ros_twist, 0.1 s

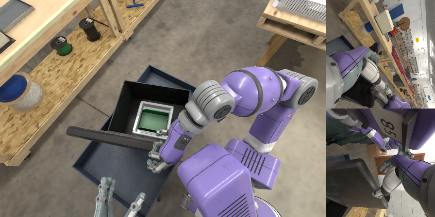R 379 -50 1280, 63 23 -74, -34 94 0, 70, tips 15 4 124, 23 89 125, 6 89 125, -10 40 66. L 384 75 1357, 28 -96 1, -87 -25 43, 96, tips 15 12 123, 21 -106 124, 4 -106 125, -13 -107 122. Camera 303 -18 1762, 24 -29 -93, -85 -52 -6

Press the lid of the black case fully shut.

right_twist: {linear: {x: 0.014, y: -0.032, z: -0.100}, angular: {x: 0.00, y: 0.00, z: 0.00}}
right_gripper: {position: 0.070}
right_thumb: {thumb_x: 0.000, thumb_y: 0.000, thumb_z: 0.000}
right_index: {index_x: 0.000, index_y: 0.000, index_z: 0.000}
right_middle: {middle_x: 0.000, middle_y: 0.000, middle_z: 0.000}
right_ring: {ring_x: 0.000, ring_y: 0.000, ring_z: 0.000}
left_twist: {linear: {x: 0.000, y: 0.000, z: 0.000}, angular: {x: 0.00, y: 0.00, z: 0.00}}
left_gripper: {position: 0.096}
left_thumb: {thumb_x: 0.000, thumb_y: 0.000, thumb_z: 0.000}
left_index: {index_x: 0.000, index_y: 0.000, index_z: 0.000}
left_middle: {middle_x: 0.000, middle_y: 0.000, middle_z: 0.000}
left_ring: {ring_x: 0.000, ring_y: 0.000, ring_z: 0.000}
